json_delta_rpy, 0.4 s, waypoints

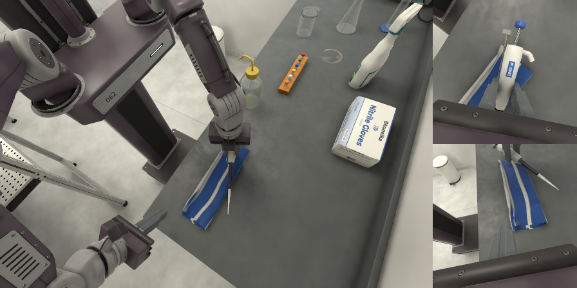R 420 -300 102, -2 64 -77, 100 2 0, 0. L 482 -24 56, 0 0 -100, 90 44 0, 25. Camera 642 -250 661, -32 33 -89, 84 52 -11

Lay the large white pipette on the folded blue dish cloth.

{"right": {"position": {"x": 0.2, "y": 0.1, "z": -0.1}}, "left": {"position": {"x": -1.2, "y": -36.7, "z": 1.2}, "rotation": {"roll": -0.2, "pitch": -0.3, "yaw": -17.8}, "grip": 0.00}}
